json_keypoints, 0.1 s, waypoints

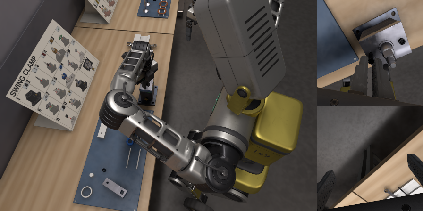R 309 -360 234, 0 0 -100, 25 97 0, 110. L 417 -68 129, 0 0 -100, -36 -93 0, 9. Base. Camera 108 393 898, 24 -44 -87, -90 -44 -2
{"right": {"points": [308.7, -360.7, 354.0, 292.3, -423.3, 233.9, 325.0, -297.5, 234.1]}, "left": {"points": [416.7, -67.6, 249.5, 411.5, -81.2, 129.5, 421.8, -54.5, 129.4]}, "base": [0.0, 0.0, 0.000]}

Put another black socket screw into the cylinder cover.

{"right": {"points": [309.3, -361.0, 354.2, 292.7, -423.4, 234.0, 325.3, -297.6, 234.4]}, "left": {"points": [416.7, -67.7, 235.2, 413.1, -77.2, 115.3, 420.3, -58.6, 115.2]}, "base": [0.3, -0.2, 0.000]}
